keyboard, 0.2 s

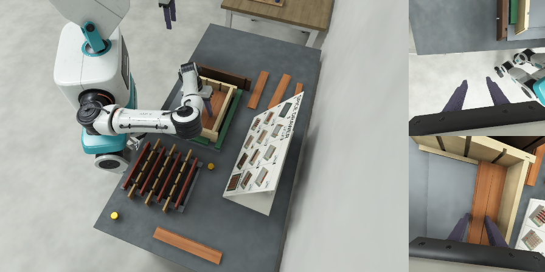R 3 981 699, 24 97 -8, 91 -25 -34, 47. L -166 835 1156, 0 100 0, -28 0 -96, 56. Base. Camera 1021, 0 86 51, 100 0 0

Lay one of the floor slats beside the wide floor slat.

R> a4 r1 s13
